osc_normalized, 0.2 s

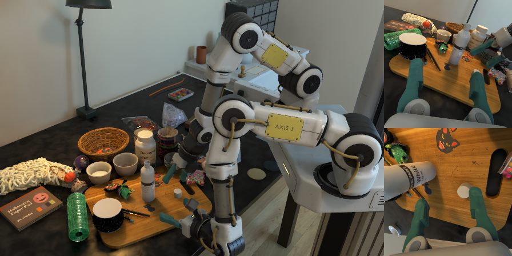R 441 -107 848, 41 4 -91, -74 -57 -36, 62. L 447 76 883, 63 -77 -14, -78 -63 0, 72. Camera 485 818 1598, -8 -85 -52, -100 8 4

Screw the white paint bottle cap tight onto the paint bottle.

[-0.029, -0.002, -0.037, 0.094, 0.295, -0.389, -0.39, -0.001, -0.002, 0.000, 0.000, 0.000, 0.000, -1.00]
